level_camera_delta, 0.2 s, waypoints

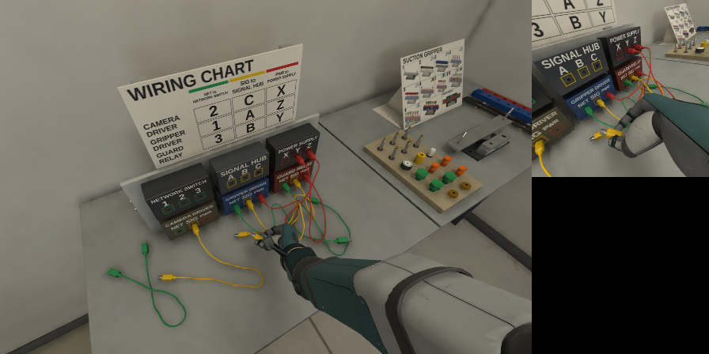R -12 604 311, -71 66 25, 50 22 84, 2, tips 15 35 124, 16 59 125, 7 45 63. Base. Head 53 49. Camera 698, 0 75 66, 100 0 0

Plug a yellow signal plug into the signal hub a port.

R496483508490510508498t505536481i507466480m500500500 B500500500
